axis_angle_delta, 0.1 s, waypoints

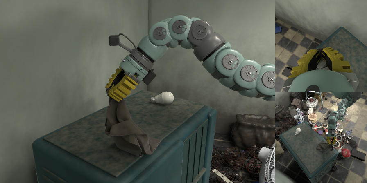R 642 -376 210, 64 -19 -74, -17 -98 11, 4. Camera 867 180 427, -44 -83 -34, -88 47 0

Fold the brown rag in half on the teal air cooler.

position: 0.0 -0.1 0.1; rotation: 0.30 -0.62 -0.73 0.1; gripper: 0.6
